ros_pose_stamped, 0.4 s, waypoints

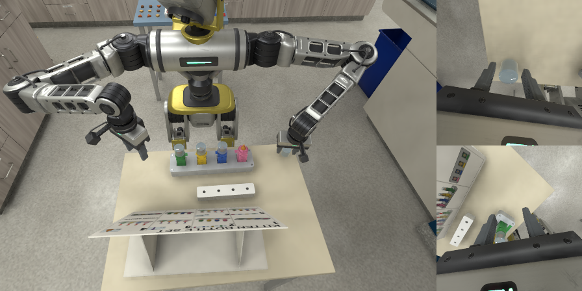R 326 -198 1026, 0 0 -100, -63 -78 0, 50. L 238 326 865, -20 3 -98, -15 -99 0, 50. Base. Camera 747 8 1614, -59 6 -81, 7 100 2
right_pose: {position: {x: 0.3261, y: -0.1983, z: 1.0261}, orientation: {x: 0.943, y: -0.332, z: 0.001, w: 0.000}}
right_gripper: {position: 0.0504}
left_pose: {position: {x: 0.2378, y: 0.3257, z: 0.8646}, orientation: {x: -0.992, y: 0.075, z: 0.104, w: 0.009}}
left_gripper: {position: 0.0503}
base: {forward: 0.0000, left: 0.0000, turn_left: 0.000}

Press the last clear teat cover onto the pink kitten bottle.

left_pose: {position: {x: 0.2379, y: 0.3261, z: 0.8637}, orientation: {x: -0.992, y: 0.075, z: 0.103, w: 0.009}}
left_gripper: {position: 0.0254}
